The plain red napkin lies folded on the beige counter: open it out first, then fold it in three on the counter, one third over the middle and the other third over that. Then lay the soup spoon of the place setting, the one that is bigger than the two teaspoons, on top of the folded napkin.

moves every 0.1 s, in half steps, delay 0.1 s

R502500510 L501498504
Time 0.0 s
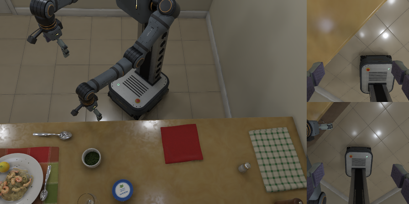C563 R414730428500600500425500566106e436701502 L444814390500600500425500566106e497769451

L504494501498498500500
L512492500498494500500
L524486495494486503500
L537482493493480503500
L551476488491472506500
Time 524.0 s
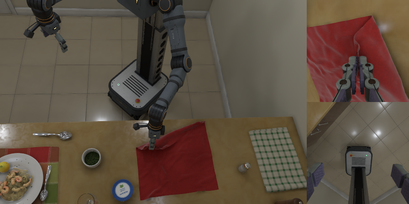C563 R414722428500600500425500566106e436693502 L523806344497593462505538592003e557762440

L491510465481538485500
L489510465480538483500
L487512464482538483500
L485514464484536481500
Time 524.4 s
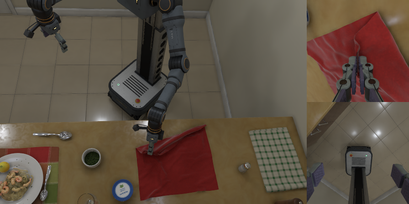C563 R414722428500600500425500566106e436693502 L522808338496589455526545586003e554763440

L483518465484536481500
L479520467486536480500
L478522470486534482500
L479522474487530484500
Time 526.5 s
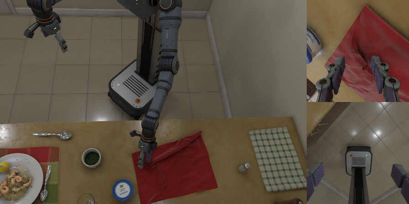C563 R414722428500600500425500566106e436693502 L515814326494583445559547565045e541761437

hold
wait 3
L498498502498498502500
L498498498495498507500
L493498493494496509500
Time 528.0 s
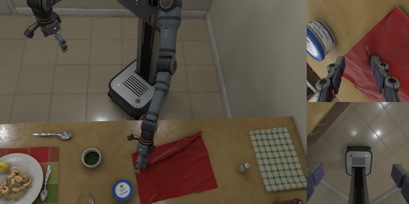C563 R414722428500600500425500566106e436693502 L510814320488576436551560561045e537759435

L490494492493500503500
L493496497
hold
hold
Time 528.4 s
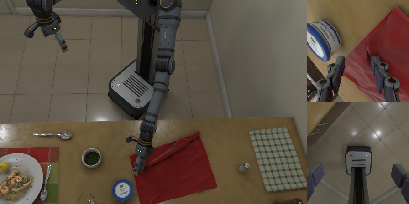C563 R414722428500600500425500566106e436693502 L509814317486573433550564559045e535758434

hold
L501494506
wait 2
L500482508
L500470510
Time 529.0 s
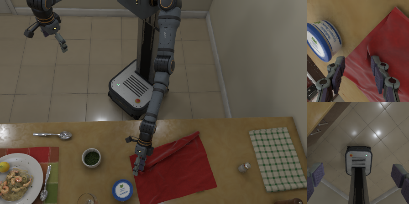C563 R414722428500600500425500566106e436693502 L508813317486572432550564558045e535758434

L505456513502496502500
L514448520507492503500
L536446530515484503500
L559444540521478502500
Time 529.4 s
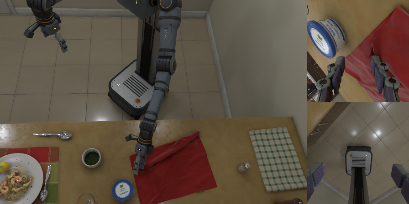C563 R414722428500600500425500566106e436693502 L509809318487573433549564560045e537760435

L585450551525472501500
L603456558527470501500
L612466562529470503500
L612476562529470503500
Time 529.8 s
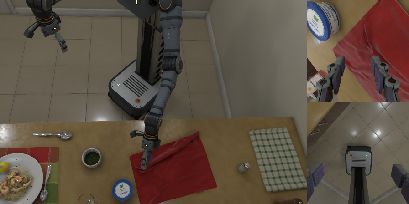C563 R414722428500600500425500566106e436693502 L519802324494580440540557572045e547760437

L605484559529468503500
L596490555529466501500
L589494552529464501500
L585498551529464501500
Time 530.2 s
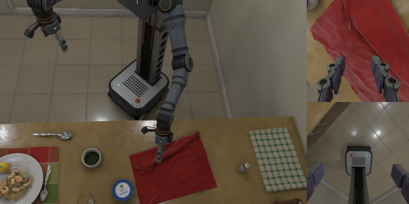C563 R414722428500600500425500566106e436693502 L535799332501587451527546584045e558758438

L583498549527462501500
L581498550527462501500
L581500550527462501500
L579500550527462501500
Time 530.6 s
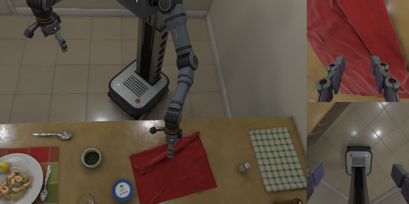C563 R414722428500600500425500566106e436693502 L547799339509593465510534593045e564754438

L577498550526462499500
L575498553526464499500
L574498557526464499500
L575500563527464501500
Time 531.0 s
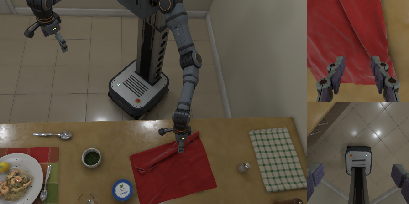C563 R414722428500600500425500566106e436693502 L559799346514597480491521597045e567751437

L578504566524462499500
L579510570522462496500
L580520574519462494500
L578528577517462493500
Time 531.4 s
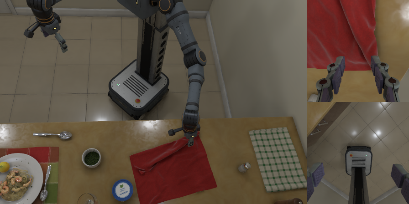C563 R414722428500600500425500566106e436693502 L570800354516599496472509596045e572748438

L572534576517464493500
L562534569515468493500
L550528558511474496500
L539520545509482496500
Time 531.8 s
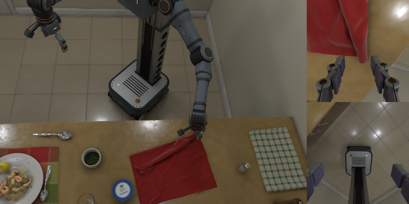C563 R414722428500600500425500566106e436693502 L581805365519598507455502589045e579745442

L525512532506488499500
hold
hold
hold
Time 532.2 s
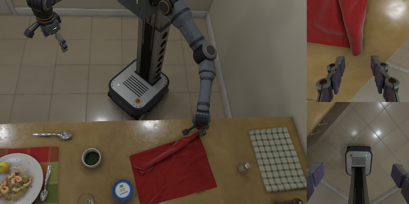C563 R414722428500600500425500566106e436693502 L586808370520597513448499585045e582744444

hold
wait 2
L500496508
hold
hold
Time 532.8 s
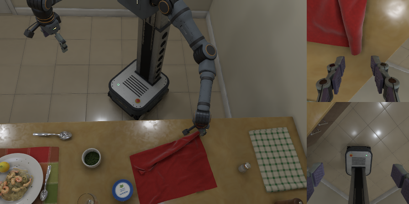C563 R414722428500600500425500566106e436693502 L586809370520597513447499585045e583744444

hold
hold
L501496496498502498485
L501496485496502499500
L500498469494504501500
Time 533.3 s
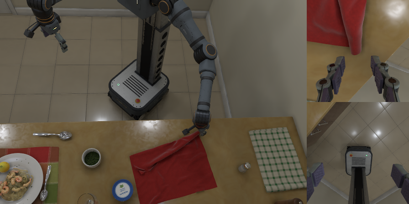C563 R414722428500600500425500566106e436693502 L586808370520597513448500585045e583744444

L496500458490506502500
L495504452488508502500
L492506451486510501500
L494510458484510501500
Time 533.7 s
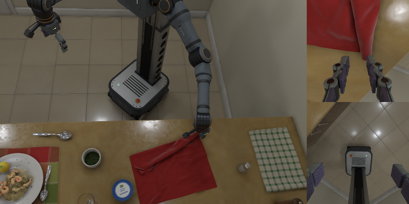C563 R414722428500600500425500566106e436693502 L586809363519598508450502587030e577747441

L496512466484510501500
L498516478484510501500
L496520491486508501500
L495524505492506502500
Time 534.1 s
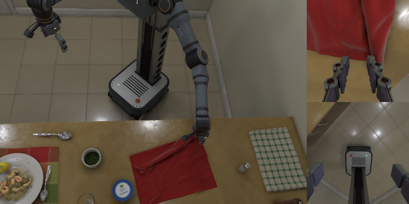C563 R414722428500600500425500566106e436693502 L585811357519598500454508589030e573748439

L492522520498502500500
L488516535506500501500
L484510544510500500500
L481504550515500501500
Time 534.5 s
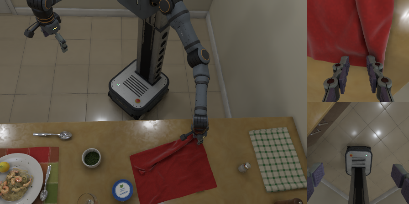C563 R414722428500600500425500566106e436693502 L584815359518598499456509589030e576749441

L482502552515498501500
L481500550515498501500
L484498546513498502500
L486498535511500502500
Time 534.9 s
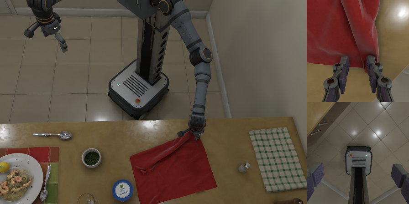C563 R414722428500600500425500566106e436693502 L581816366518598506455503589030e579749443

L491496528509500502500
hold
hold
hold
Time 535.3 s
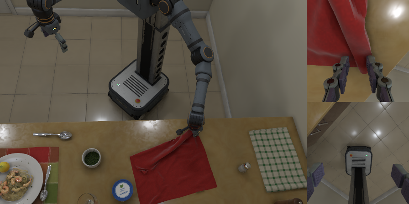C563 R414722428500600500425500566106e436693502 L580816370517598510455498589030e580749444

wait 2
L498498511502500500500
L497498515504500499500
L494500522506502499500
L493500528508502498500
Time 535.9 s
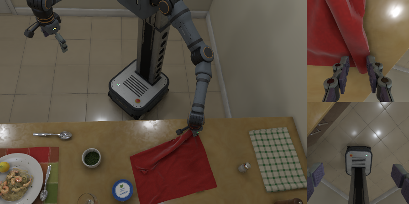C563 R414722428500600500425500566106e436693502 L579816370517598511455497589030e580749444

L490500534508502498500
L489498539508502498500
L488498541508504498500
L488496543
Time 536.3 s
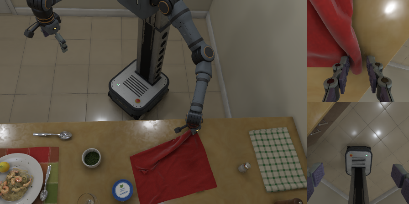C563 R414722428500600500425500566106e436693502 L578817374518597515456494590030e582748445

L488496543506504501500
L488494543506504501500
L488494543509504502500
L488494545
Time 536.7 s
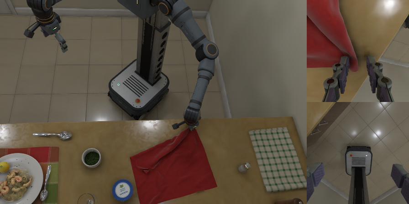C563 R414722428500600500425500566106e436693502 L576817380519597518458492590030e586745447

L488496543506502501500
L489496539506502501500
L492496532
L495496525504502501500
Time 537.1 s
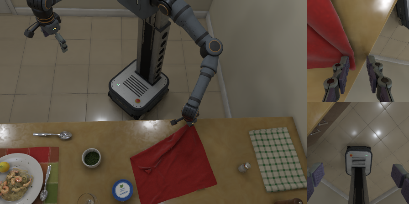C563 R414722428500600500425500566106e436693502 L574817385519596520460489591030e590739448

L498496519
hold
hold
hold
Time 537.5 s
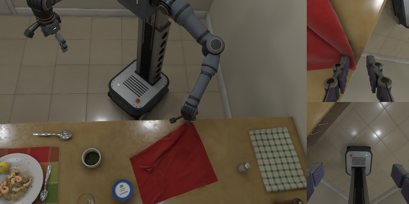C563 R414722428500600500425500566106e436693502 L573817388519596522460487591030e590736448

hold
hold
hold
L503496506
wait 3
L501494506
R500490508e500490500 L501486506e498496500
R500474508e500474500 L501470506e498480500
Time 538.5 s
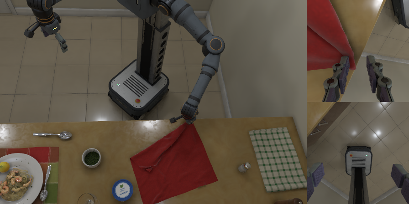C563 R414722428500600500425500566106e436693502 L574817388519596522460487591030e591735448

R500454508e500454500 L501450506e498460500
R502436510e500442500 L502432508e500438498
R502424510e500434500 L502420508e501422496
R502424510e500434500 L502420508e501422496
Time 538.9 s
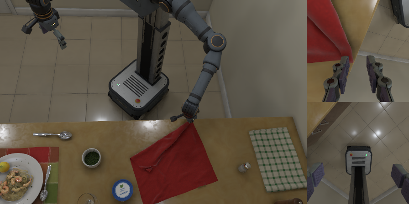C563 R414715428500600500425500566106e436687502 L574810388519596522460487591030e591730448

R502430508e500434500 L502424508e500434498
R502444508e500438498 L501438506e497458505
R501462506 L501456506
L501476506
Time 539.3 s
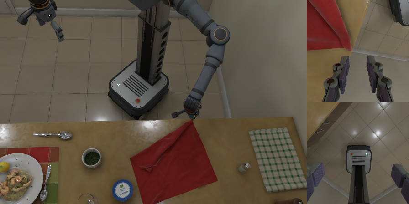C563 R414705428500600500425500566106e436677502 L574799388519596522460487591030e591718447

hold
hold
hold
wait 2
L506500501498498502470
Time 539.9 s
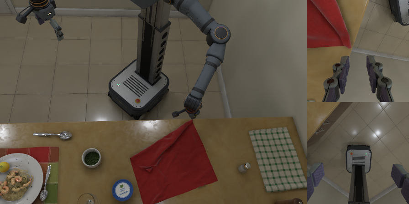C563 R414703428500600500425500566106e436674502 L574798388519596522460487591030e591716448

L509504494
L515514485497496505500
L518522478495496507500
L522532475493494507500
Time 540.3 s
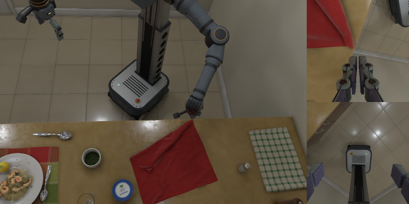C563 R414703428500600500425500566106e436674502 L575799386517596522459487590000e590719448

L522538475494492509500
L519544480492492510500
L514548487492492512500
L509550496489494516500
